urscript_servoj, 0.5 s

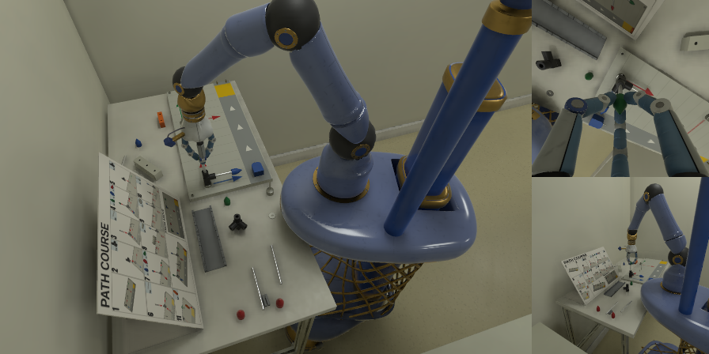R joints -16 24 -31 114 20 47 42, 470 -60 151, 2 4 -100, 35 -94 -3, 14, tips 0 -15 147, 13 7 147, -13 7 146. Torso joints 562. Base. Camera 238 611 868, 4 -64 -77, -100 -5 -1
servoj([-0.2812, 0.4152, -0.5464, 1.9829, 0.3567, 0.8198, 0.7414])
rq_move(230)
set_thumb([0.000, -0.015, 0.147])
set_index([0.013, 0.007, 0.147])
set_middle([-0.013, 0.007, 0.146])
set_torso([0.562])
set_base([0.000, 0.000, 0.0000])

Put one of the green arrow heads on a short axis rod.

servoj([-0.2806, 0.4166, -0.5457, 1.9839, 0.3578, 0.8178, 0.7404])
rq_move(218)
set_thumb([0.000, -0.018, 0.147])
set_index([0.016, 0.009, 0.147])
set_middle([-0.016, 0.009, 0.146])
